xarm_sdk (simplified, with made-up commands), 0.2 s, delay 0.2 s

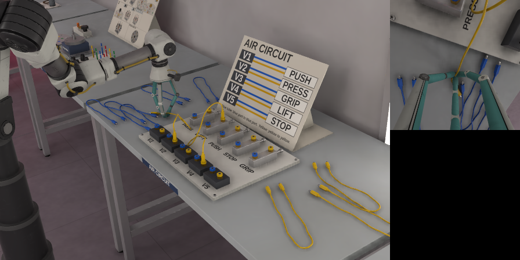R 619 -217 8, 0 0 -100, -71 70 0, 0, tips 0 -6 200, 4 4 200, -4 4 200. Base. Camera -916 -1140 902, 78 41 -48, 43 -90 -7
arm.set_servo_cartesian([618.9, -217.4, 8.3, -180.0, 0.4, -134.4])
arm.set_gripper_position(0)
arm.move_thumb(0.0, -6.2, 200.2)
arm.move_index(4.5, 3.8, 200.4)
arm.move_middle(-4.3, 3.5, 200.4)
base.move(0.0, 0.0, 0.0)

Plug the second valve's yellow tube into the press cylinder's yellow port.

arm.set_servo_cartesian([643.4, -237.2, 9.5, -180.0, 0.3, -134.4])
arm.set_gripper_position(50)
arm.move_thumb(0.0, 7.6, 195.2)
arm.move_index(-10.6, -6.2, 193.4)
arm.move_middle(12.1, -7.1, 192.6)
base.move(0.0, 0.2, 0.0)
